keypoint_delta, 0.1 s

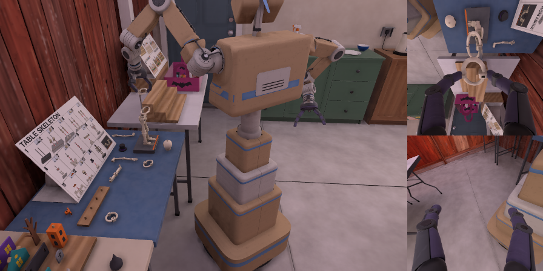R 575 718 1282, -16 51 -85, -91 26 33, 126, tips 0 -74 146, 0 74 147. L -325 531 1315, 2 94 35, -100 1 3, 43, tips 0 29 146, 0 -31 146. Base. Camera 881, 0 53 85, 100 1 0

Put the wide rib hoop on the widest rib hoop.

R500500500499500500499500500i500500500 L500503500514500499484500500t500482494i500527492 B500500500
